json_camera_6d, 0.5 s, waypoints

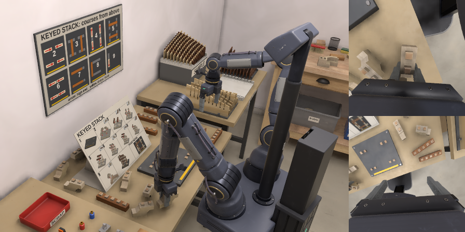R 168 -54 1678, -6 86 51, 66 -35 66, 110. L -42 357 1457, -6 86 51, 52 46 -72, 29. Base. Camera 1105, 6 -85 -52
{"right": {"position": [0.168, -0.054, 1.678], "rotation": [-0.748, -0.379, 0.545, 0.661, -0.352, 0.663], "gripper": 0.110}, "left": {"position": [-0.042, 0.357, 1.457], "rotation": [0.852, -0.220, 0.474, 0.519, 0.463, -0.718], "gripper": 0.029}, "base": [0.000, 0.000, 0.000]}

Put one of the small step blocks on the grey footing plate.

{"right": {"position": [0.168, -0.054, 1.678], "rotation": [-0.748, -0.381, 0.544, 0.661, -0.352, 0.663], "gripper": 0.110}, "left": {"position": [-0.025, 0.289, 1.497], "rotation": [0.743, -0.299, 0.598, 0.666, 0.415, -0.620], "gripper": 0.000}, "base": [0.000, 0.000, 0.000]}
